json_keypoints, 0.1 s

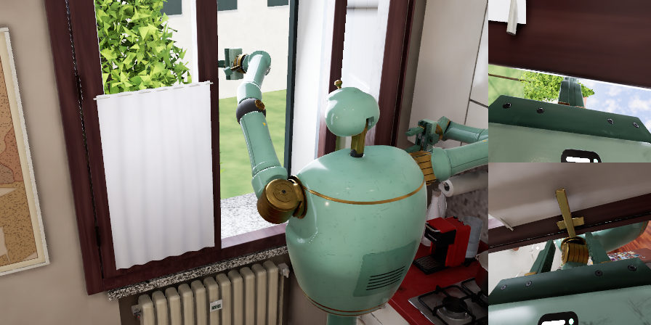R 222 -374 1621, -24 97 0, 0 0 -100, 55. L 706 155 1836, 86 48 -17, 22 -4 98, 0. Camera -1184 898 2423, 82 -37 -44, -42 -91 0
{"right": {"points": [250.6, -490.5, 1620.9, 222.2, -374.0, 1658.8, 222.3, -373.7, 1584.0]}, "left": {"points": [602.9, 98.1, 1856.4, 708.4, 154.9, 1845.5, 704.1, 155.7, 1826.0]}}

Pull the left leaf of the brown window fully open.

{"right": {"points": [250.2, -490.4, 1621.0, 221.9, -374.0, 1659.0, 222.0, -373.6, 1584.1]}, "left": {"points": [592.0, 98.3, 1862.6, 696.1, 156.6, 1846.5, 691.0, 156.9, 1827.1]}}
